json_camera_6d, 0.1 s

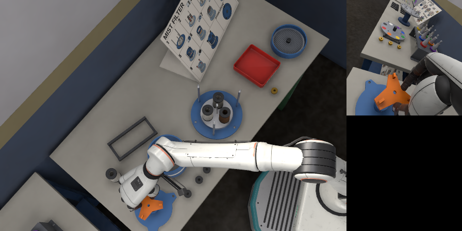R -100 298 1311, 10 38 92, -84 53 -13, 18, tips 23 39 176, 24 92 178, 9 64 89, -14 61 79, -31 59 72. Camera 2308, -9 -31 -95
{"arm": {"position": [-0.100, 0.298, 1.311], "rotation": [0.536, 0.759, -0.371, -0.839, 0.530, -0.127], "gripper": 0.018, "thumb": [0.023, 0.039, 0.176], "index": [0.024, 0.092, 0.178], "middle": [0.009, 0.064, 0.089], "ring": [-0.014, 0.061, 0.079], "little": [-0.031, 0.059, 0.072]}}

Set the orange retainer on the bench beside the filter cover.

{"arm": {"position": [-0.097, 0.308, 1.342], "rotation": [0.534, 0.760, -0.370, -0.840, 0.527, -0.129], "gripper": 0.003, "thumb": [0.028, 0.071, 0.166], "index": [0.027, 0.060, 0.166], "middle": [0.009, 0.064, 0.089], "ring": [-0.015, 0.061, 0.079], "little": [-0.030, 0.058, 0.072]}}
